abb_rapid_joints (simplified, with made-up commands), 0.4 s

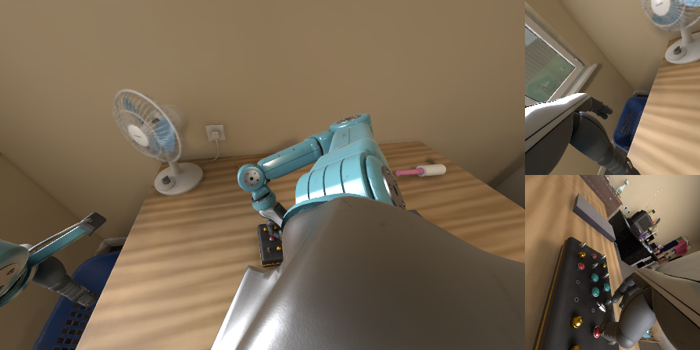R joints -33 78 13 135 98 -97 -134, 165 -338 70, -3 18 -98, -99 15 6, 7, tips 18 31 107, 18 63 108, 6 43 74. L joints 79 2 -66 107 34 -115 78, 471 -43 225, 0 0 -100, -100 0 0, 96, tips 15 12 123, 21 -106 124, 4 -106 125. Torso joints 251. Base. Head -68 42. Camera 123 -77 562, 28 -69 -67, -93 -38 0
T_ROB_R: MoveAbsJ [-32.6,77.6,13.4,135.4,98.2,-96.6,-134.3], v10, fine, tool0;
T_ROB_R: g_MoveTo 6.9;
T_ROB_R: Set_thumb [17.5,31.2,106.7];
T_ROB_R: Set_index [17.6,62.9,108.3];
T_ROB_R: Set_middle [6.2,43.3,73.7];
T_ROB_L: MoveAbsJ [79.1,2.1,-66.2,107.0,33.5,-115.3,78.1], v10, fine, tool0;
T_ROB_L: g_MoveTo 96.0;
T_ROB_L: Set_thumb [15.2,12.0,123.1];
T_ROB_L: Set_index [21.2,-105.6,124.2];
T_ROB_L: Set_middle [4.1,-106.2,125.3];
Set_torso [250.6];
Set_base [0.0,0.0,0.0];
Set_head [-67.8,41.8];

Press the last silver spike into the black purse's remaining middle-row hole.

T_ROB_R: MoveAbsJ [-32.2,77.5,10.1,133.0,95.8,-94.9,-136.8], v50, fine, tool0;
T_ROB_R: g_MoveTo 7.2;
T_ROB_R: Set_thumb [17.6,31.3,106.7];
T_ROB_R: Set_index [17.4,62.7,108.1];
T_ROB_R: Set_middle [6.2,43.5,74.0];
Set_head [-67.6,41.9];
